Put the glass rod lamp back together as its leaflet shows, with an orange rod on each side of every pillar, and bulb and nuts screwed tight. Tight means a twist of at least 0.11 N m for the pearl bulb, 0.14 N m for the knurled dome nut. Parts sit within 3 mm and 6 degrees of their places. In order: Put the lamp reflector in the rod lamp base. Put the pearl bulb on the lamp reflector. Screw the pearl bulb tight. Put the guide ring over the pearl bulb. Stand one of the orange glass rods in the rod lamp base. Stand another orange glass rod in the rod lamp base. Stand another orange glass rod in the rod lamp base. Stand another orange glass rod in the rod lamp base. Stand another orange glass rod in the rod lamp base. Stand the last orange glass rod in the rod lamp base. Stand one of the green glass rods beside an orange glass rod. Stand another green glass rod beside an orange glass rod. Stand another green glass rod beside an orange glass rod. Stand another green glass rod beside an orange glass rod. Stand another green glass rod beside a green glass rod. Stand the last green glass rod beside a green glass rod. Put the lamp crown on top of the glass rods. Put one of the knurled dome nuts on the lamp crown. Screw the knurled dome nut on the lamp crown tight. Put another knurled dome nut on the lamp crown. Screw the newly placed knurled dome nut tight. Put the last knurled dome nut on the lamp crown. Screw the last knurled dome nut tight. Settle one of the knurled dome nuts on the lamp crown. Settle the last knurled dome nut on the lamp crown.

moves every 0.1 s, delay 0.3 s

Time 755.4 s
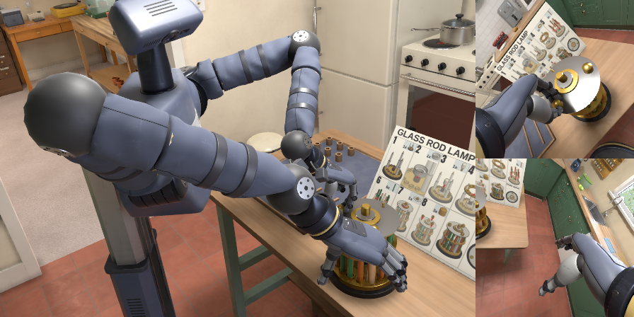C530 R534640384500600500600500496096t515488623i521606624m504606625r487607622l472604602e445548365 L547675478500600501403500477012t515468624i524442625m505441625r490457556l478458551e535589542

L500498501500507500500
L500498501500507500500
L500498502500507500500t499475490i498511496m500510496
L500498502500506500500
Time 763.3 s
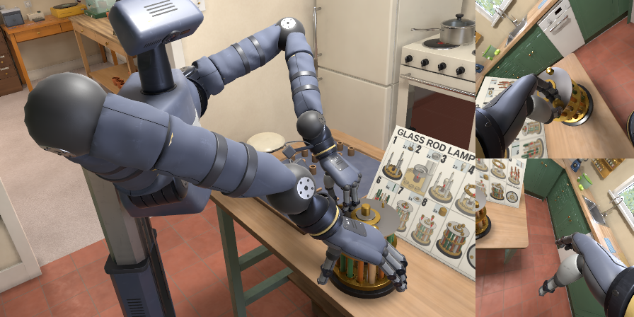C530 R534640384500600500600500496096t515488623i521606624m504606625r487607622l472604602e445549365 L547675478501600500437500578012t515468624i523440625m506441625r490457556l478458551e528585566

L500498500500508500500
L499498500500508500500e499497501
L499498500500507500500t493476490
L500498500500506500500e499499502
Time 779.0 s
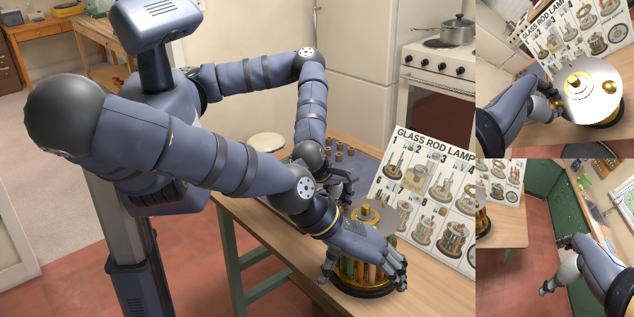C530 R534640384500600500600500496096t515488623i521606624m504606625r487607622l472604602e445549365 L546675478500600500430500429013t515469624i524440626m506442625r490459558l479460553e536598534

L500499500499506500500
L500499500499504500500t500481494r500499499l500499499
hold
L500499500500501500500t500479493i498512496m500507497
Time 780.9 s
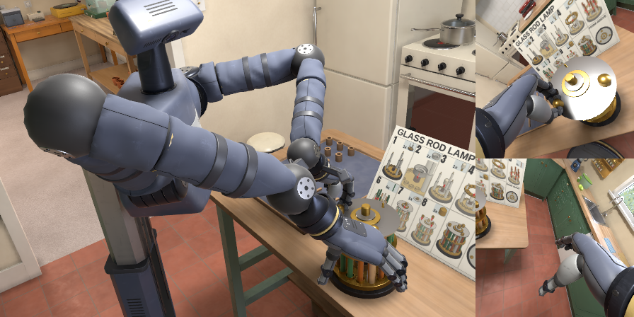C530 R534640384500600500600500496096t515488623i521606624m504606625r487607622l472604602e445549365 L546675478500600500419500441012t516468624i523440626m505443625r490458556l478458551e536596537

hold
hold
hold
hold
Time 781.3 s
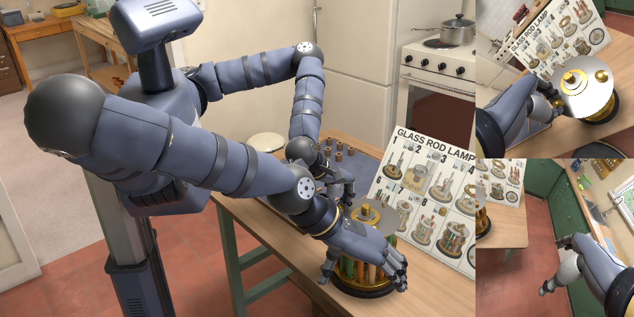C530 R534640384500600500600500496096t515488623i521606624m504606625r487607622l472604602e445549365 L546675479500600500415500448012t517468624i524440626m506443625r490458556l478458551e536595538

L501498499t496475490
hold
L501498498
hold
hold
R500500499 L501498497
L502498496
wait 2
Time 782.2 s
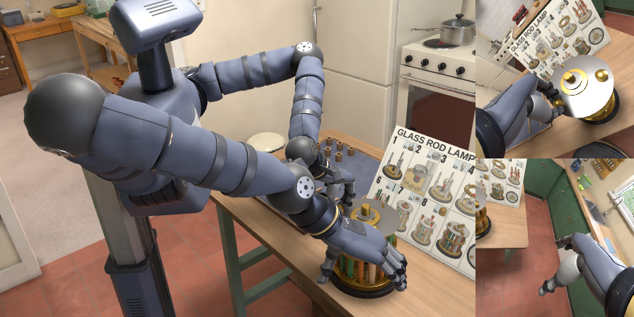C530 R534640384500600500600500496096t515488623i521606624m504606625r487607622l472604602e445549365 L546675479500600501415500447012t517468624i525440626m506443625r490458556l478458551e536596538

hold
L502497497t497487496i498508497m500504498
L502496498t501500500i500500501m501500500
Lt500501500i500498500m500498500
Lt500502500i500497500m500497500
R500500500 L500498499t500502499i500496499m500497499
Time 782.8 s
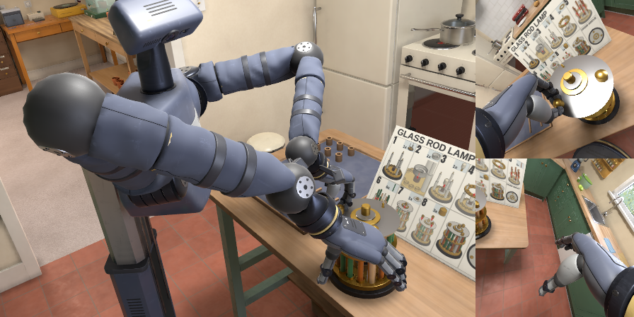C530 R534640384500600500600500496096t515488623i521606624m504606625r487607622l472604602e445549365 L546675479499600501415500447012t517469625i524440626m506443625r490458556l478458551e536596537

Lt499506499i500492499m500491499r500501502l500501501
Lm500490499r500503503l501502505
Lt498503500m500492500r500502506l500501504
Lt499499500i499499500m500498500r500501504l501502504
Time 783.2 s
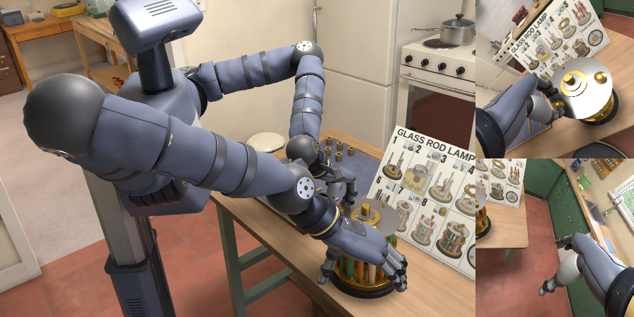C530 R534640384500600500600500496096t515488623i521606624m504606625r487607622l472604602e445549365 L547674478500600500415500448022t517473624i524435625m506437625r490458556l478458551e536595538

Lr500500503l500501504
Lr500500502l501501504
Lt499500500r500500502l500500503
Lr500500502
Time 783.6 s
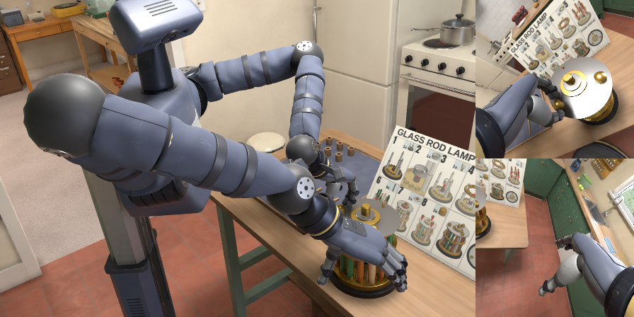C530 R534640384500600500600500496096t515488623i521606624m504606625r487607622l472604602e445549365 L547674478500600500415500448030t516476624i524431625m506430625r490460562l479461556e536595538

Lr500500502l500500501
Lr500500502
L500501500
Lr500500501
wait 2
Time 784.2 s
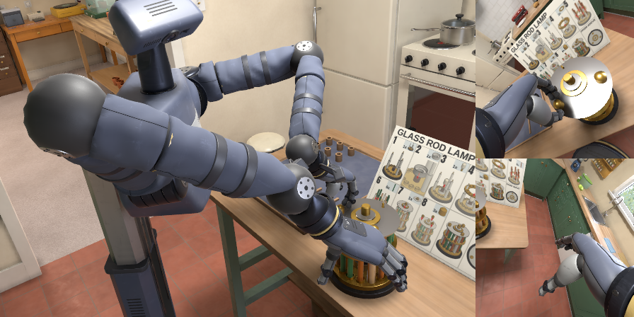C530 R534640384500600500600500496096t515488623i521606624m504606625r487607622l472604602e445549365 L547674478500600500415500448029t515475624i524431625m506431625r490460565l479461559e536595538

L500494500
L500489500
L500484501
L500481501
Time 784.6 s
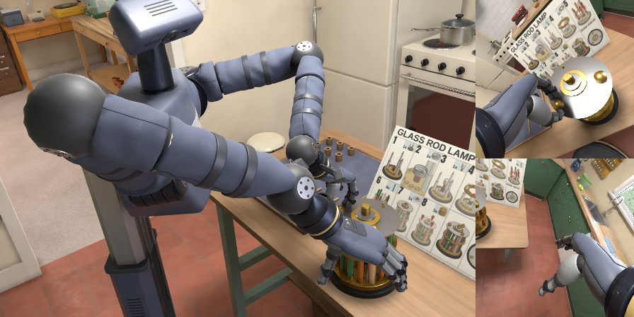C530 R534640384500600500600500496096t515488623i521606624m504606625r487607622l472604602e445549365 L547673478500600500415500448029t515475624i524431625m506431625r490460566l479461559e536595538

L500480502
L500482505
L499482507
L498483508
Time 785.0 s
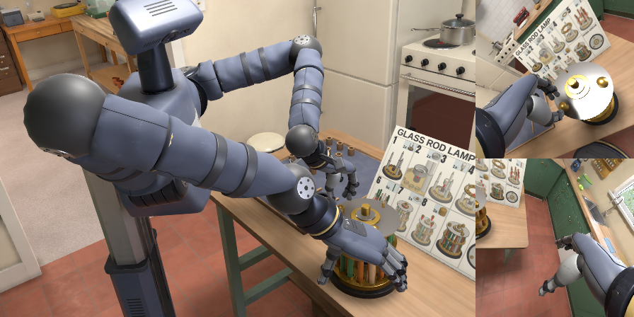C530 R534640384500600500600500496096t515488623i521606624m504606625r487607622l472604602e445549365 L547666479500600500415500448029t515475624i524431625m506431625r490460566l479461559e535590540

L498486507
L499490506
hold
L500499501
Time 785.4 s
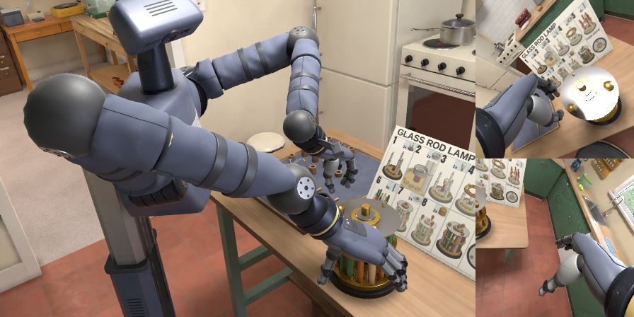C530 R534640384500600500600500496096t515488623i521606624m504606625r487607622l472604602e445549365 L546659482500600500415500448029t515475624i524431625m506431625r490460566l479461559e534586544

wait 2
Lt500501501i500498501m500501500
Lt500509502i499489503m499508496
Lt500521502i497478502m499519479
Lt500531499i496469499m499525460
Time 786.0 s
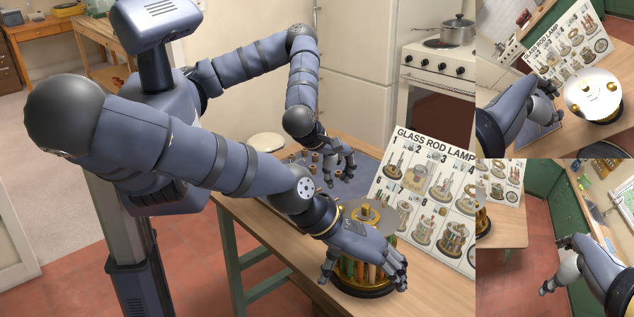C530 R534640384500600500600500496096t515488623i521606624m504606625r487607622l472604602e445549365 L546657482500600500415500448029t515475624i524431625m506431625r490460566l479461559e533585545

Lt500528497i495474496m500516458
Li495484496m500505475
Lt500508498i495495498m501501490
Lm501500495
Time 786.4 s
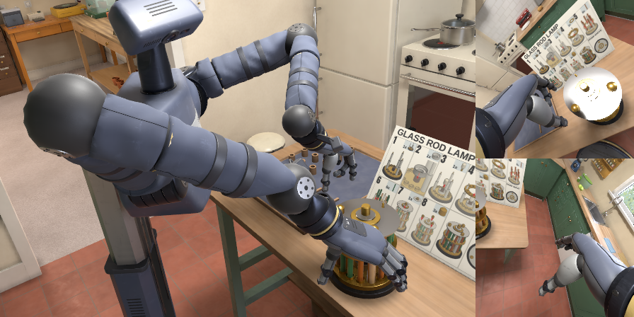C530 R534640384500600500600500496096t515488623i521606624m504606625r487607622l472604602e445549365 L546657482500600500415500448055t515500626i521404627m505454595r490460566l479461559e533585545

hold
hold
L501500507499500499500t500492501i500508501
L503501514498501499500t500489501i500512501
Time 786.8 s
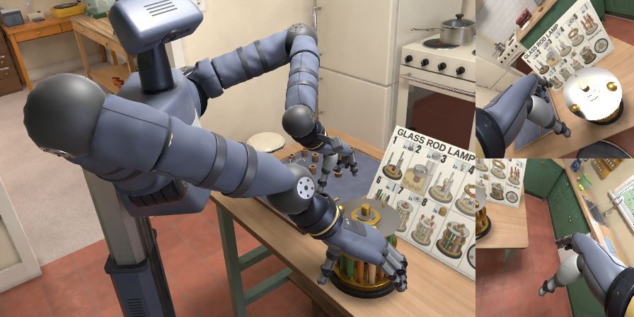C530 R534640384500600500600500496096t515488623i521606624m504606625r487607622l472604602e445549365 L546657482500600500415500448072t515512623i515395624m506456575r490460566l479461559e533585545

L504502523497501499500t500487501i500512501
L505503532497501498500t500487500i500513500
L507504539496501497500t500488500i500513500
L509506543496501498500t500487500i500513500
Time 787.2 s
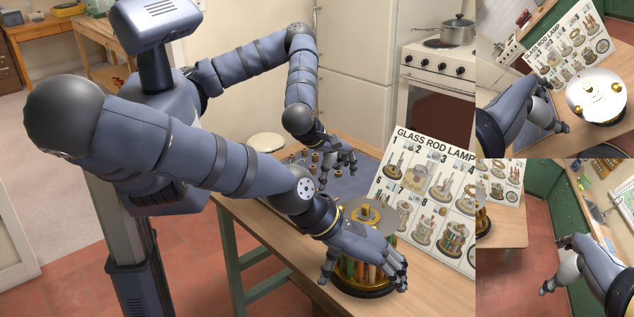C530 R534640384500600500600500496096t515488623i521606624m504606625r487607622l472604602e445549365 L547658488501600498414500449056t515502624i515406625m506456575r490460566l479461559e532585552

L509507545495501498500t500487500i500513500
L509507546495501497500t500489500i500512500
L510507547495501497500t500491500i500505500
L513508547495501497500t500493500i500505500
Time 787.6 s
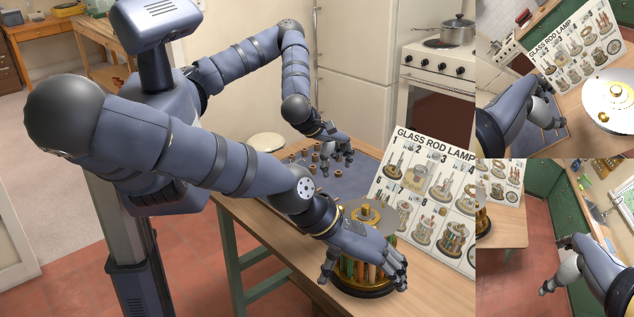C530 R534640384500600500600500496096t515488623i521606624m504606625r487607622l472604602e445549365 L550660503504600492413500450036t515489624i515420625m506456575r490460566l479461559e528586568

L516511544495501497500t501497499i501506499m500500499
L518514539496501498500t500499500i500502500
L520517536496501498500t500496499i500504499e472512526
L523520534496500498500t501488498i501510498m500500498r500499498l500499498
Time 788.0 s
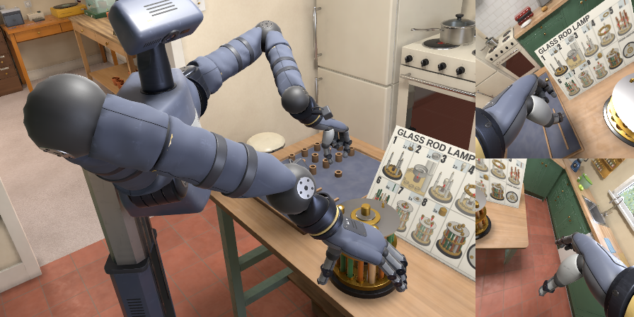C530 R534640384500600500600500496096t515488623i521606624m504606625r487607622l472604602e445549365 L555663523509598484413500451020t515478624i515429625m506456575r490460566l479461559e514591591

L525521534497500498500t500499500i500501500m500500501r500500501l501500500
L528522534497500498500i500496501l500500501
L530521533497500498500i499493502
L531521532497500498500
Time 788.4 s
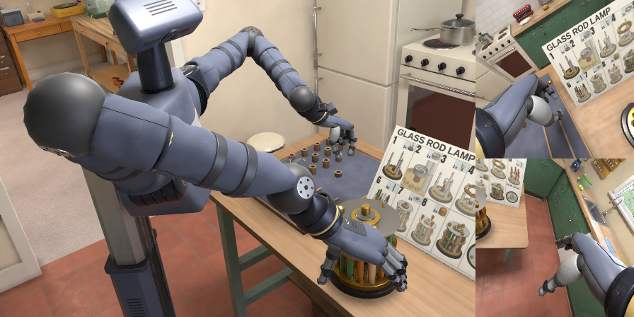C530 R534640384500600500600500496096t515488623i521606624m504606625r487607622l472604602e446548365 L565673541511597478412499453008t516470623i516437624m507456573r490460565l479461558e499599605

L531521531497500498500
L530521530497499498500e500513500
Re500501501 L529522529497499498500
L529522529497500498500
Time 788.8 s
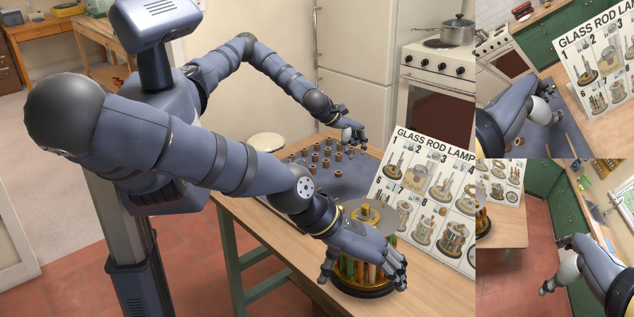C530 R534640384500600500600500496096t515488623i521606624m504606625r487607622l472604602e445548365 L578682555513596474412499453017t515476624i515430626m507456575r490460566l479461560e496603607

L529521528497500497500
L527522526497499498500
L524520521497499498500
L522519517
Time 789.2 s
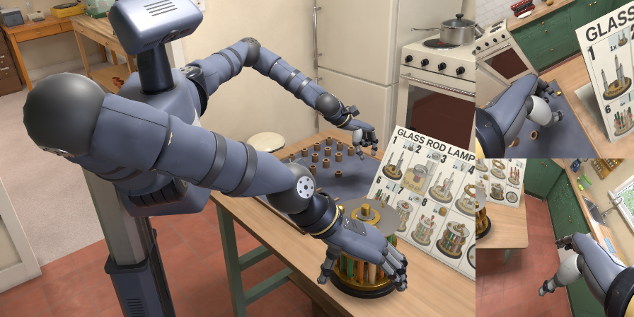C530 R534640384500600500600500496096t515488623i521606624m504606625r487607622l472604602e445549365 L591692568516594470412500453018t515476624i515430626m507456575r490460566l479461560e499607605

L520521513498500499500
L519523508
L516524503e513521485
L513523499500499499500
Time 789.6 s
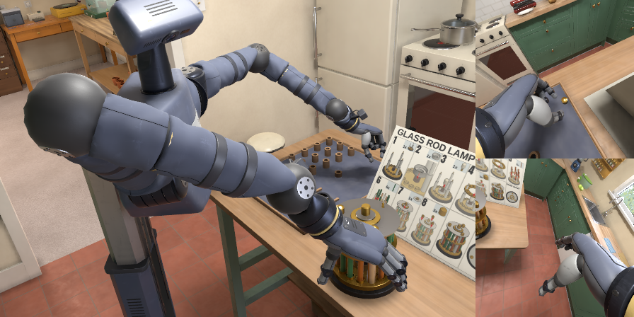C530 R534640384500600500600500496096t515488623i521606624m504606625r487607622l472604602e445549365 L600701577518592466412500453018t515476624i515430626m507456575r490460566l479461560e506612600

L510521497
L508517495
L507513495
L505511497
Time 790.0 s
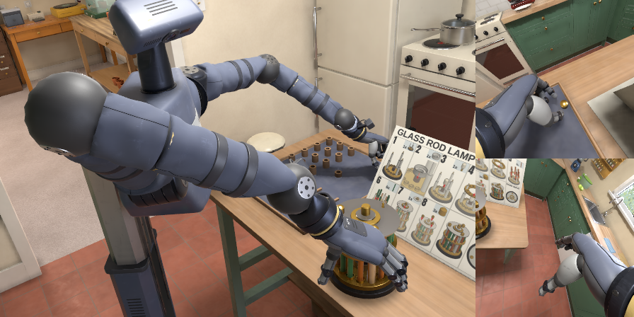C530 R534640384500600500600500496096t515488623i521606624m504606625r487607622l472604602e446548365 L606711577519592466412500452018t515476624i515430626m507456575r490460566l479461560e512620594

L503506499
L501502500
L500500500
hold
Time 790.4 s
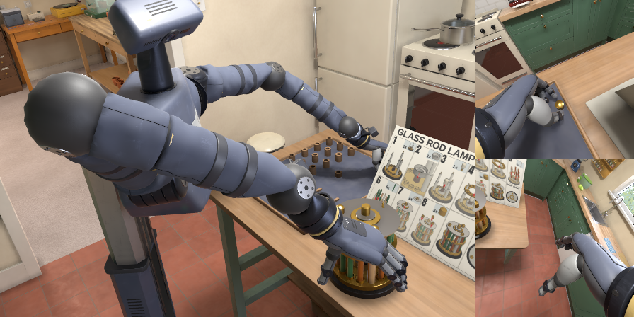C530 R534640384500600500600500496096t515488623i521606624m504606625r487607622l472604602e446548365 L608716576519592466412500452018t515476624i515430626m507456575r490460566l479461560e514623590

hold
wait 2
L501502500
L503504500
L503506499e503505495
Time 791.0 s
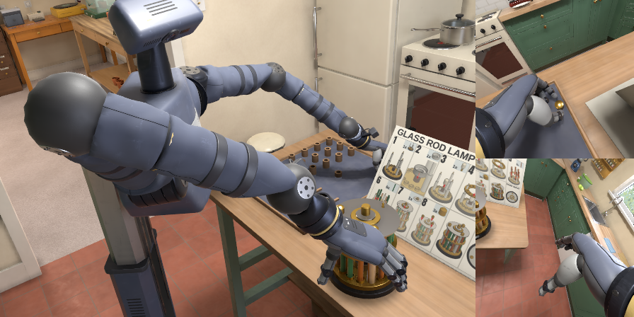C530 R534640384500600500600500496096t515488623i521606624m504606625r487607622l472604602e446548365 L608716576519592466412500452018t515476624i515430626m507456575r490460566l479461560e515624590

L502506499
L501506500
L500505501
hold
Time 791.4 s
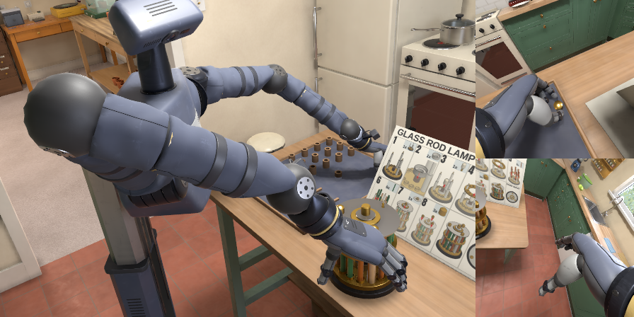C530 R534640384500600500600500496096t515488623i521606624m504606625r487607622l472604602e445549365 L609718575519592466412500452018t515476624i515430626m507456575r490460566l479461560e516625588

L500501500
hold
hold
hold
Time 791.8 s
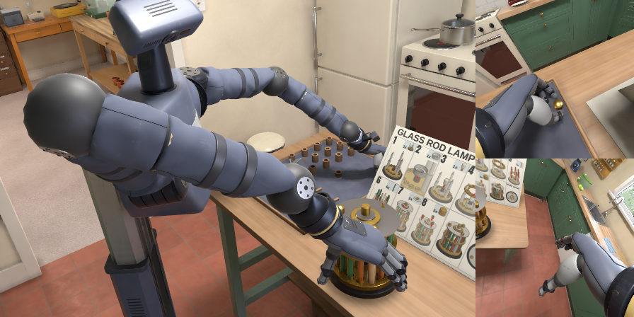C530 R534640384500600500600500496096t515488623i521606624m504606625r487607622l472604602e445549365 L609719576519592466412500452018t515476624i515430626m507456575r490460566l479461560e516626587

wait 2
L499500500t500496501i500506500
L498501499
Lt500495500i500507499
Lt500494500i500507500
Lt500494500i501506500
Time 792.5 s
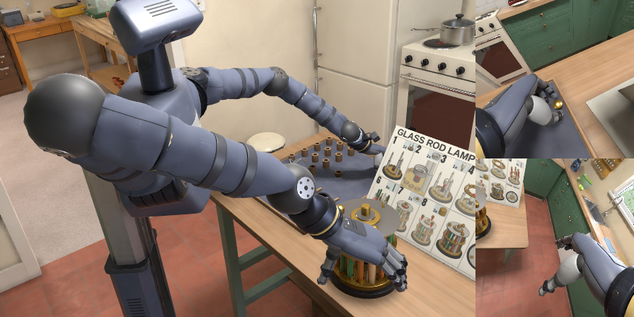C530 R534640384500600500600500496096t515488623i521606624m504606625r487607622l472604602e445549365 L609720575519592466412500452015t515475625i515433626m507456575r490460566l479461560e516627587

Lt500499499i500501499
Lt501494498i501506498m500500499r500500499l500500499
Lt501488496i502511496m500500497r500500497l501500497
Lt501485495i502514495
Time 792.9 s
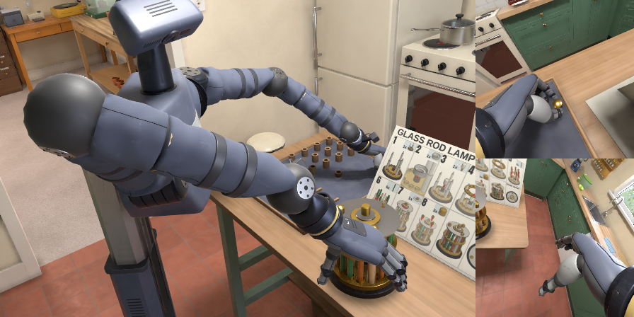C530 R534640384500600500600500496096t515488623i521606624m504606625r487607622l472604602e445549365 L609720575519592466412500452009t515471625i515438626m507456575r490460566l479461560e516627587

Lt501486496m500500497r500500497
L500499500t501486496i502514495m500500497r500500497l501500497
Lm500500497
Lm500500497r500500497
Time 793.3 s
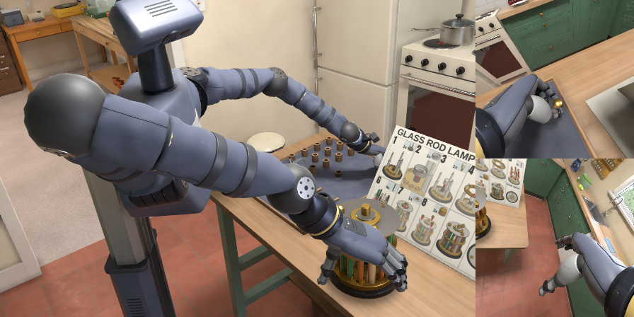C530 R534640384500600500600500496096t515488623i521606624m504606625r487607622l472604602e445549365 L609720575519592466412500452007t515470624i515439625m507456572r490460564l479461557e516627587

Lm500500497r500500497l500500498
hold
Lm500500497r499500497l500500498
hold
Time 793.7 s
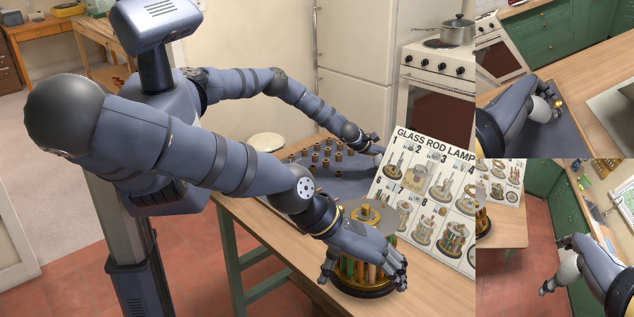C530 R534640384500600500600500496096t515488623i521606624m504606625r487607622l472604602e445549365 L609720575519592466412500452007t515470624i516439625m507456568r491460560l479461554e516627587

Lm500500497r500499498l500499499
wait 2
L498493501m500499498r499499499l500499499
L497486502
L495481502
L493479502r500498499l500499499
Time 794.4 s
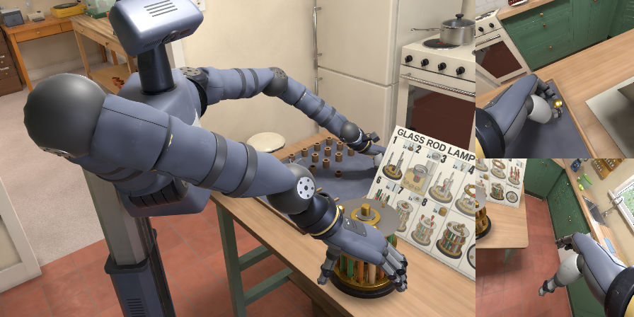C530 R534640384500600500600500496096t515488623i521606624m504606625r487607622l472604602e445549365 L609720575519592466412500452007t515470624i515439625m507456564r491460557l479460552e515626588

L491478502
L488479502
L486479501
L484477501
